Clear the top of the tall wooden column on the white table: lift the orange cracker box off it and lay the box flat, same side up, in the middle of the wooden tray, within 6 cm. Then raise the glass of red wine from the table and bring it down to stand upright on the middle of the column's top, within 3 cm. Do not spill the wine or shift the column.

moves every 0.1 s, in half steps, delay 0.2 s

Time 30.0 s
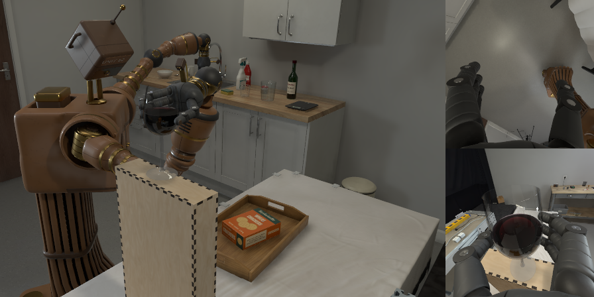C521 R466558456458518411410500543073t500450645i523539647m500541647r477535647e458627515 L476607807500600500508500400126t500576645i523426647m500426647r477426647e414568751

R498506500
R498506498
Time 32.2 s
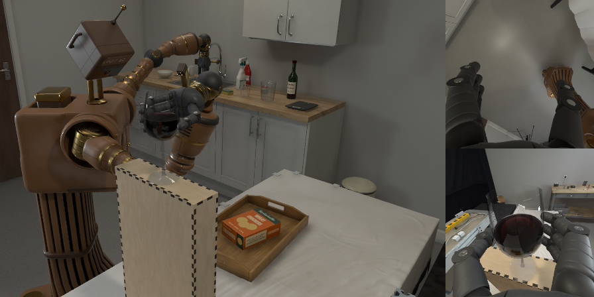C521 R467561457458517411410499543083t500445645i523545647m500546647r477542647e457629514 L476608807500600500508500400126t500576645i523426647m500426647r477426647e414568751

hold
hold
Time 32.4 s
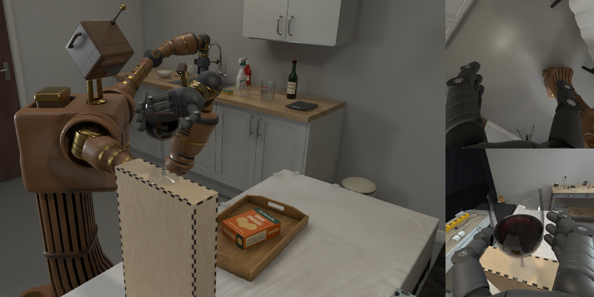C521 R467561457458518411410500543098t500440645i523555647m500555647r477555647e457629514 L476608808500600500509500400126t500576645i523426647m500426647r477426647e413568751

L504500497
R501498504
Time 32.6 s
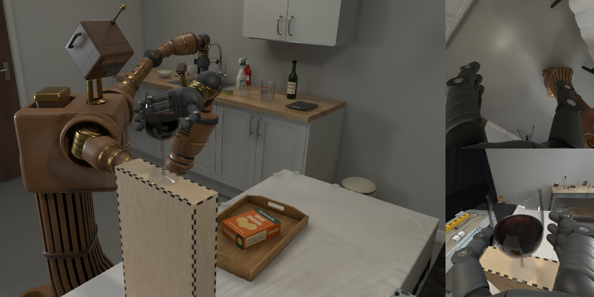C521 R467561457458518411410500543098t500441645i523557647m500557647r477558647e457629514 L476608808500600500508500400126t500576645i523426647m500426647r477426647e413568751

R504498512
R512494528 L496498503
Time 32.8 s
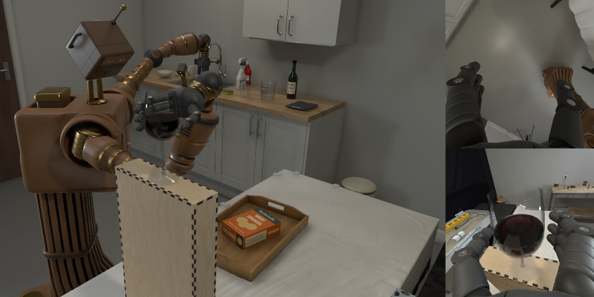C521 R467561457458518411410499543098t500441645i523557647m500557647r477558647e457629514 L476608807500600500508500400126t500576645i523426647m500426647r477426647e414568751

R521490543
R527486559
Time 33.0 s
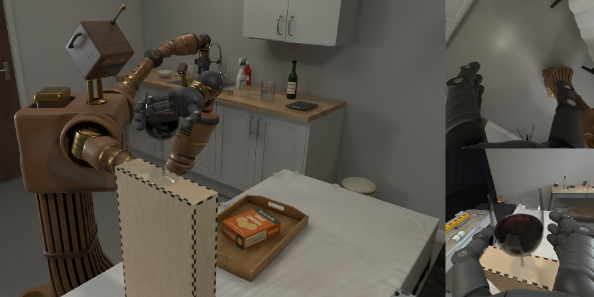C521 R467561458458518411410499543098t500441645i523557647m500557647r477558647e458629515 L476608807500600500508500400126t500576645i523426647m500426647r477426647e414568751

R533484570
R531484568 L500500500
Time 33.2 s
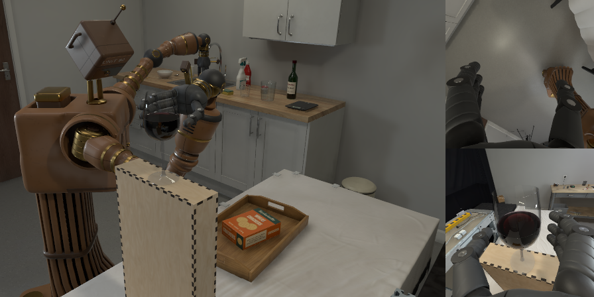C521 R469560462458518411410500543098t500441645i523557647m500557647r477558647e461629519 L476607807500600500508500400126t500576645i523426647m500426647r477426647e414568751

R527488559
R519490544
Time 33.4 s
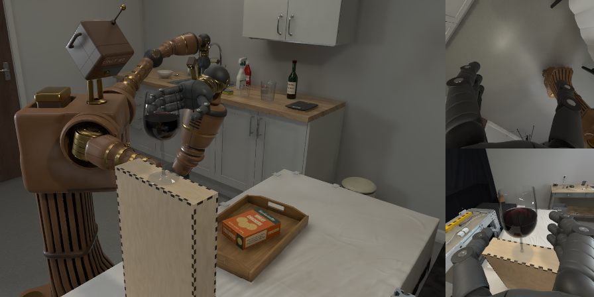C521 R473558470458518411410500543098t500441645i523557647m500557647r477558647e466627526 L476608807500600500508500400126t500576645i523426647m500426647r477426647e414568751

R512494526
R506496513
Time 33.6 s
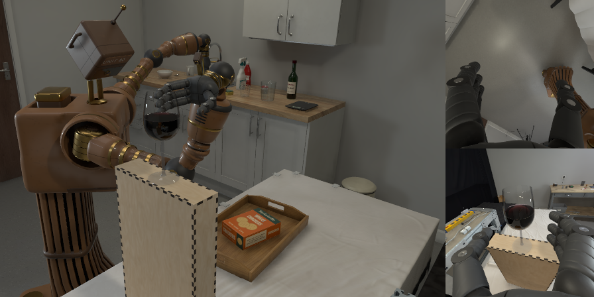C521 R476557476458518411410500543098t500441645i523557647m500557647r477558647e469626533 L476608808500600500508500400126t500576645i523426647m500426647r477426647e414568751

hold
hold
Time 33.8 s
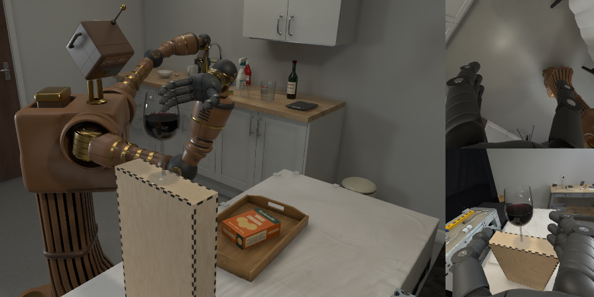C521 R477556479458518411410500543098t500441645i523557647m500557647r477558647e470625536 L476608807500600500508500400126t500576645i523426647m500426647r477426647e414568751

hold
hold
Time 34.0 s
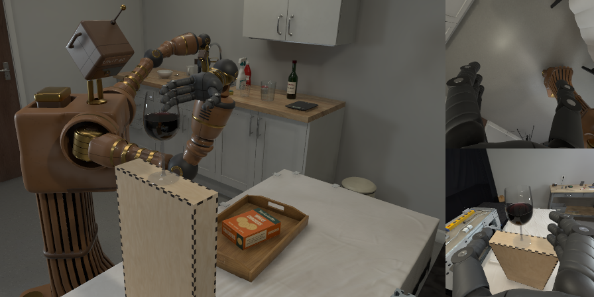C521 R478556480458518411410500543098t500441645i523557647m500557647r477558647e471625537 L476608807500600500508500400126t500576645i523426647m500426647r477426647e414568751

hold
R498500498
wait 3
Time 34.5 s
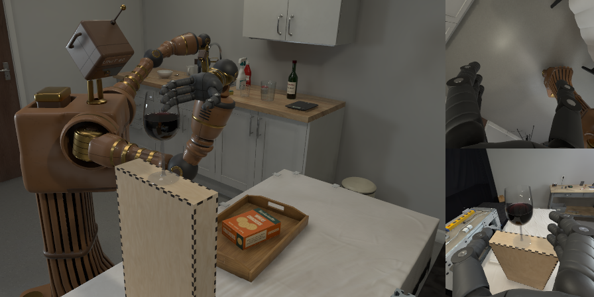C521 R478556480458518411410500543098t500441645i523557647m500557647r477558647e471625537 L476608807500600500508500400126t500576645i523426647m500426647r477426647e414568751

hold
hold
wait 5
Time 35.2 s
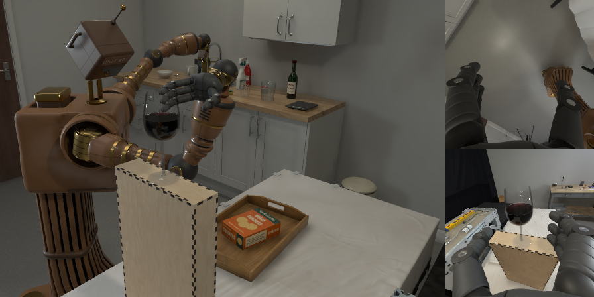C521 R478556480458518411410500543098t500441645i523557647m500557647r477558647e470625537 L476608807500600500508500400126t500576645i523426647m500426647r477426647e414568751

hold
hold
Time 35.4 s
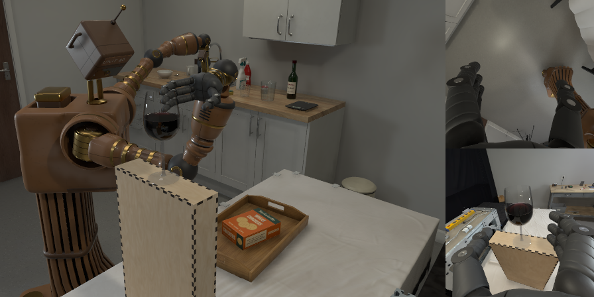C521 R478556480458518411410500543098t500441645i523557647m500557647r477558647e470625537 L476608807500600500508500400126t500576645i523426647m500426647r477426647e414568751

R498500498
R498500500
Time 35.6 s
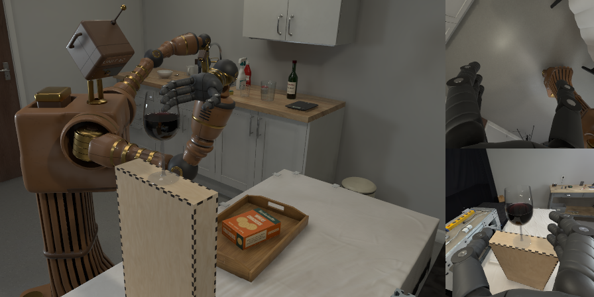C521 R478556480458518411410499543098t500441645i523557647m500557647r477558647e470625536 L477608807500600500508500400126t500576645i523426647m500426647r477426647e414568751

R502500502
hold
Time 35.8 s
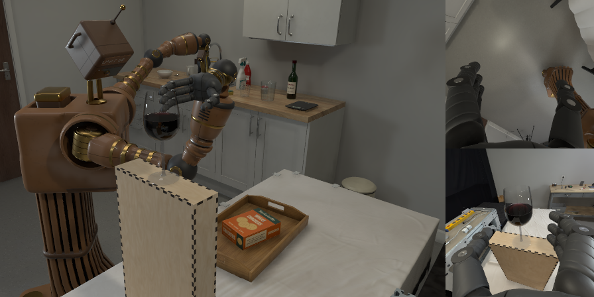C521 R477556480458518411410500543098t500441645i523557647m500557647r477558647e470625536 L476607807500600500508500400126t500576645i523426647m500426647r477426647e414568751

hold
hold
hold
hold
L502500498
done
